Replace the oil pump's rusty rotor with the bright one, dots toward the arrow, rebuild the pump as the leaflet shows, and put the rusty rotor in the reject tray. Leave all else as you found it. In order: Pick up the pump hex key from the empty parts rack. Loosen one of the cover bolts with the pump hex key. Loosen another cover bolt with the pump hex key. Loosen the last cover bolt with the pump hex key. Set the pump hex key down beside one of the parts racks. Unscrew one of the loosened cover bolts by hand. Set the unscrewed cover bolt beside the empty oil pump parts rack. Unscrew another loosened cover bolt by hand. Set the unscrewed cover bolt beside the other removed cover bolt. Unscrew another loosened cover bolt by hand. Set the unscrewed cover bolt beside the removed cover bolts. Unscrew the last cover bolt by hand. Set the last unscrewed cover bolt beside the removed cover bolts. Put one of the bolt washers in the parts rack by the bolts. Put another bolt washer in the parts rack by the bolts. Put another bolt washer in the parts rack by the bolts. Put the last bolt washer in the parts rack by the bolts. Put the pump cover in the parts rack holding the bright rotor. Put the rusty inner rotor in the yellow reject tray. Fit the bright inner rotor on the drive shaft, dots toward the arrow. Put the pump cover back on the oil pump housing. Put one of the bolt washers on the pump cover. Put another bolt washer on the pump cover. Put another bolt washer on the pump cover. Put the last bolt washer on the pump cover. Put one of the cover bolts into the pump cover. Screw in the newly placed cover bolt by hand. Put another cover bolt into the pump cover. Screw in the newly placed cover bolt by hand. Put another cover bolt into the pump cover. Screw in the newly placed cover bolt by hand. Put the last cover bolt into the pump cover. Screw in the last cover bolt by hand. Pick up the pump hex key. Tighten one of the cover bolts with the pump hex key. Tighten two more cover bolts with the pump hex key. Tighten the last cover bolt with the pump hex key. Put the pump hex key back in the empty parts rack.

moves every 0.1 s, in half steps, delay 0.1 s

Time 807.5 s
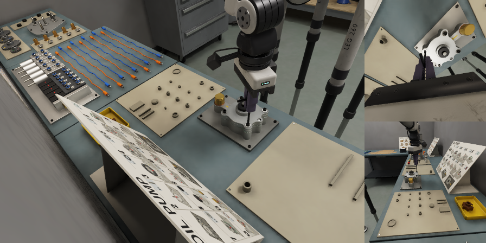C545 R530604361500600500481500598005e499525443

R500508500502512500500
R500508500502514498500
R500508502500514498500
R500510502500512500500
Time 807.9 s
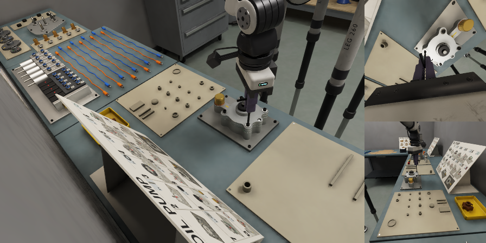C545 R530604361501600500490500599005e499525443

R500508502500512500500
R500510500502514498500
R500510500502514498500
R500508502500514500500
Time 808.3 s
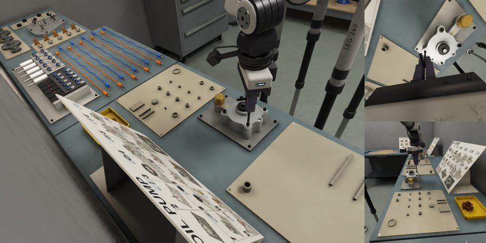C545 R530604361501600500498500600005e500524443

R500508500500512500500
R500510502500512500500
R500508502500514500500
R500508502500514498500
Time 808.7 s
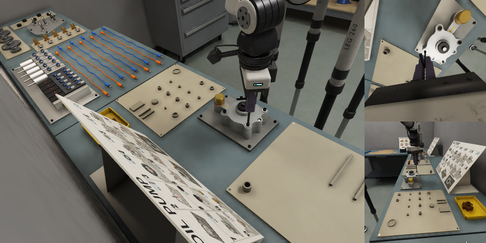C545 R530604361500600500507500600005e500523443

R500510500502512498500
R500508500502514500500
R500508502500514500500
R500508502500512498500
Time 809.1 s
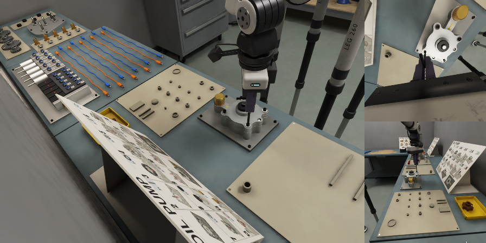C545 R530604361500600500516500599005e501522442

R500510502500512498500
R500510500500514500500
R500508500500514500500
R500508500500514500500
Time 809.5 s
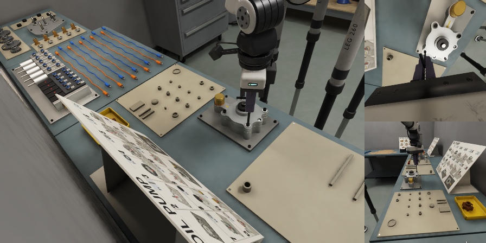C545 R530604361500600500525500597005e501521443

R500510502500514498500
R500510502500512498500
R500508502500512500500
R500508500502514500500
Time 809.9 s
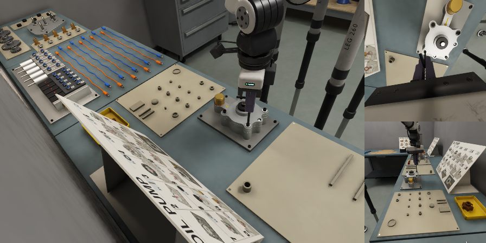C545 R530604361501600500532500595005e502520443

R500510500502514498500
R500510500500514498500
R500508500500514500500
R500508502500514500500
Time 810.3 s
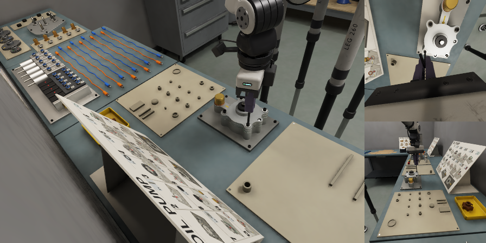C545 R530604361501600500541500591005e502519442

R500504502
R500500502
R500498502
R502498502500500500500
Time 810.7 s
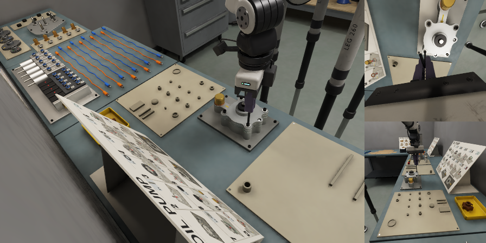C545 R530604361501600500545500589005e503518442

R502498502500498500500
R502500500
R500500498502496498500
hold
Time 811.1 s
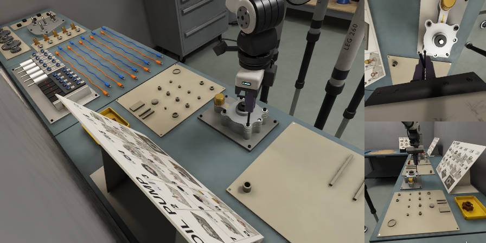C545 R530604361500600500544500590005e503518443

R502500500500496500500
R502500500
R500500500500498500500
R500500500500498498500
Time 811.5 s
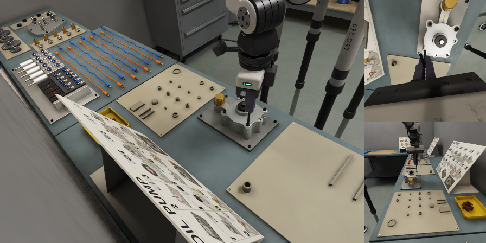C545 R530604361500600500542500591005e503518442

R500498500
R500496500500498500500
R500494500
R500492500
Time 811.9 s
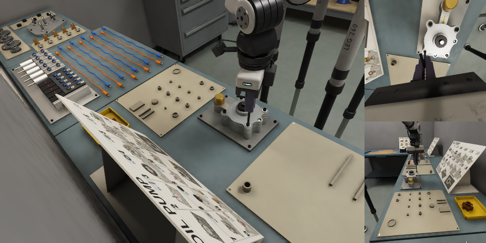C545 R530604361501600500540499592005e503518442

hold
R500496500
hold
R500500500
hold
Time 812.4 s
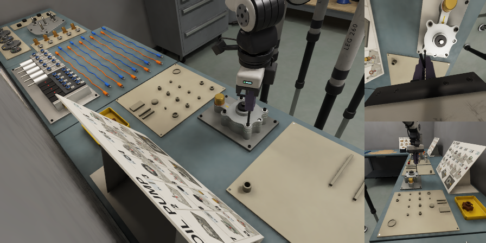C545 R530603361501600500540499592005e503518443

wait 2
R500500502498500500500e494510504
R500498502
R500498500500480500500e478540505
R500500500500444500500e458586504
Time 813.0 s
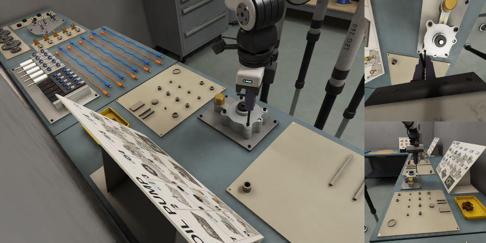C545 R530602361500600500538500592005e502519443

R498502500500418500500e456602502
R498500500500410500500
R502500498500410502500
R502500498500410502500e492530496
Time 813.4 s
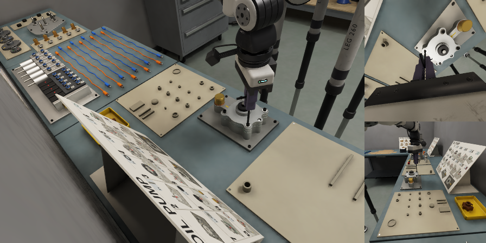C545 R529602361501600500479500598005e495536444

R500500500500410500500
R500500500500410500500
R500500500500410500500
R500500500500410500500e496510498
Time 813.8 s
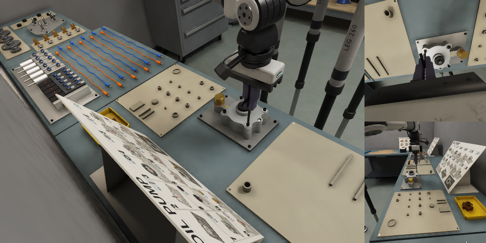C545 R530602360500600500422500563005e493542443

R500500500500410500500
R500500500500410500500
R500500500500410500500
R500500500500410500500
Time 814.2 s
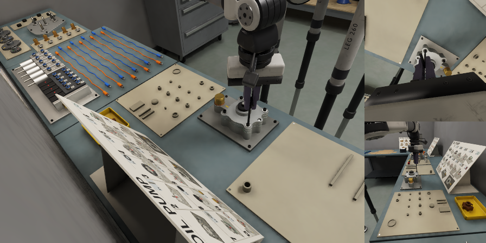C545 R530602360500600500400500500005e492545443

R502500500500410500500
R500500500500410500500
R498500500500410500500
R500500500500410500500
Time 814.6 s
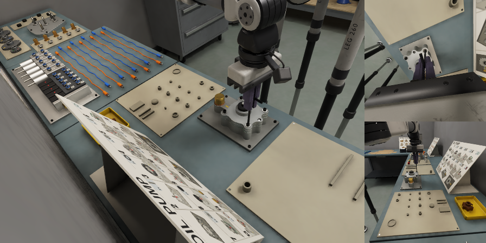C545 R530602360500600500422500437005e491549442

R500500500500410500500
R500502500500410500500
R500502500500410500500
R500500500500410500500
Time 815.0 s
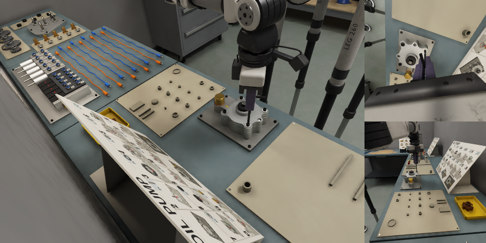C545 R530603360500600500479500402005e491553442

R500498500500410500500
R500500500500410500500
R500500500500410500500
R500500500500410502500e500520496
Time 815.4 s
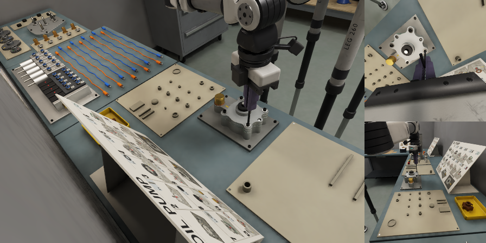C545 R530603360500600500546500411005e491556441

R500500500500410502500
R500500500500410500500e500486502
R500498500500430500500e500470506
R500500500500466500500
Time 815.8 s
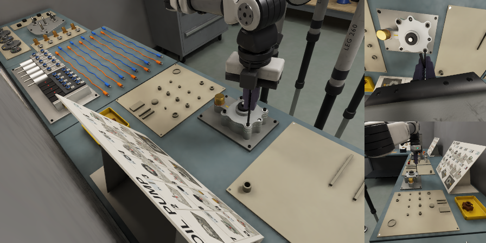C545 R530602360500600499591500458005e491557441

hold
hold
R500498500500500500500
hold
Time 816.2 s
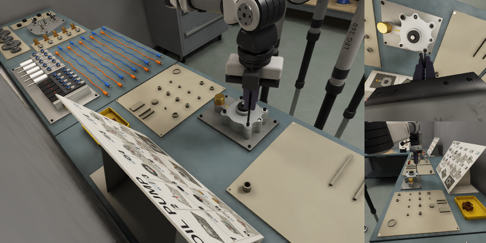C545 R530603360500600499594500466005e491555441

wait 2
R500502500
R500504500
R500506502
R500506502
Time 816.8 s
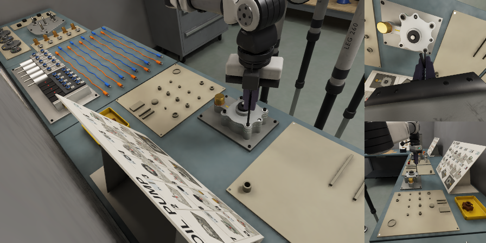C545 R530603360500600499594500466005e491556441

R500504500
R500504500
R500506500
hold
R500504500
hold
hold
R500500500
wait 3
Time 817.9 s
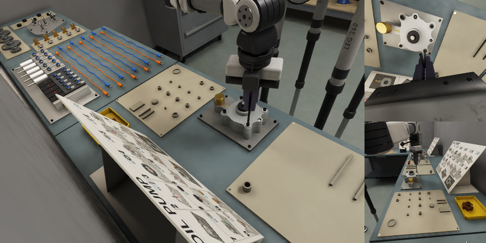C545 R530603361500600499594500466005e491556442

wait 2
R500502500
R500504500
hold
R500504500500502500500
R500504500500506500500
R500504500500512500500
R500504500500516500500
R500504500500518500500
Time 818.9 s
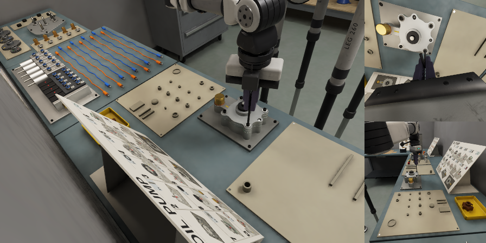C545 R530603361500600499592500462005e491556442

R500504500500516500500
R500504500500516500500
R500504500500516500500
R498504500500516498500
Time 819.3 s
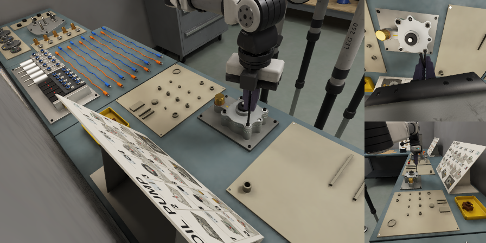C545 R530603361499600499587500451005e491555442

R498504500500518498500
R500504500500518500500
R500504500500516502500
R500504500500516500500
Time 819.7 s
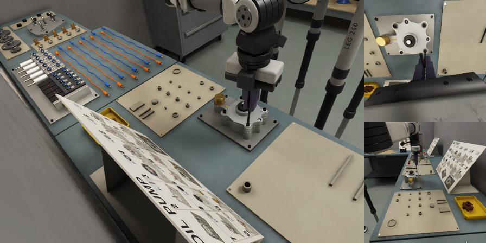C545 R530603361500600499580499440005e491555442

R500504500500516500500
R500504500500516500500
R500504500500516500500
R500504500500516500500
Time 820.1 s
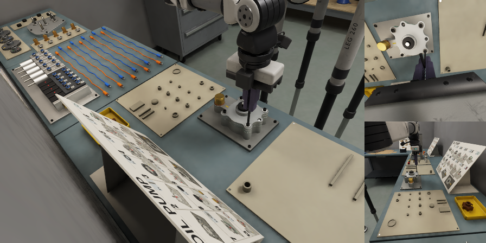C545 R530604361500600499572500431005e491554442

R500502500500516500500
R500502500500516500500
R500502500500516500500
R500500500500498500500
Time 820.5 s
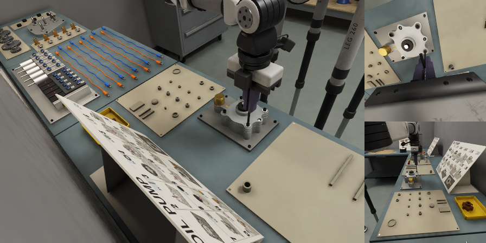C545 R530604361500600499563500423005e491553442

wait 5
R500502500
R500504500
R500506500
hold
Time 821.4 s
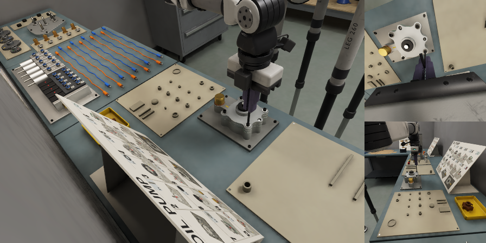C545 R530604361499600499564499423005e491553442

hold
hold
R500504500
hold
hold
hold
R500506500
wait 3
R500508500
R500508500500504500500
R500508500500524500500
R498508500500546498500
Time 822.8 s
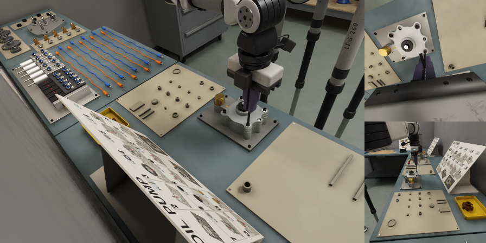C545 R530604361499600499562500421005e491553442

R500508500500558498500
R500510500500558500500
R500508500502546500500
R500500500500480500500
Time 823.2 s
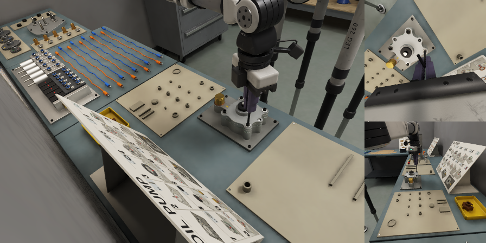C545 R530604360500600498528498404006e491552443

hold
hold
hold
hold
R500500500500498500500
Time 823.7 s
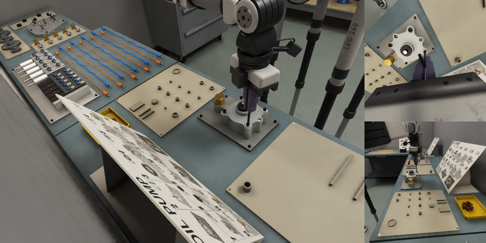C545 R530604360500600498541498409005e491552443

R500500500500492500500
R500500500500490500500
R500500500500490500500
R500498500500492500500
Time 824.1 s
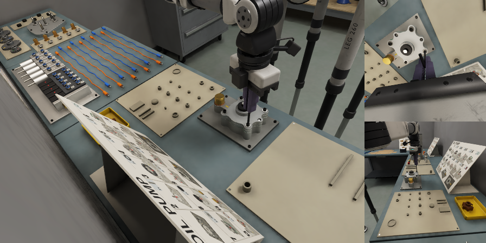C545 R530604360500600498545499411005e491552443

hold
R502494500
R502492500
R502488500
R500484500
